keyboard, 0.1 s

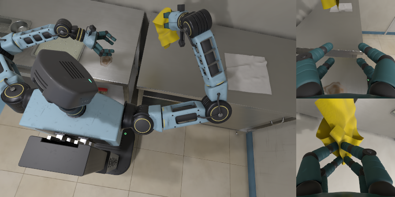R 142 532 556, -20 65 73, -96 1 -27, 0, tips 18 -18 129, 19 -3 128, -19 2 132, -19 -14 131. L -119 720 540, 90 44 -4, -7 4 -100, 49, tips 19 33 131, 19 -33 131, -19 -33 131, -19 33 131. Camera 1822, 9 93 35, 100 -9 0

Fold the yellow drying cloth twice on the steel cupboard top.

R> a1
